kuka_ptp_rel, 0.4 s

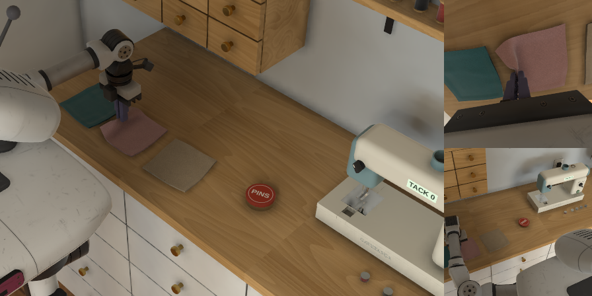R joints -82 98 84 90 83 96 170, 686 324 39, 0 1 -100, 2 -100 -1, 4. Torso joints 547. Camera -275 -876 1297, 56 49 -67, 68 -73 3

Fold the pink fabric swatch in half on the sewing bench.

PTP_REL {A1 1.60, A2 1.02, A3 -1.20, A4 6.43, A5 -1.85, A6 0.12, A7 -8.30}
GRIP(0.0)
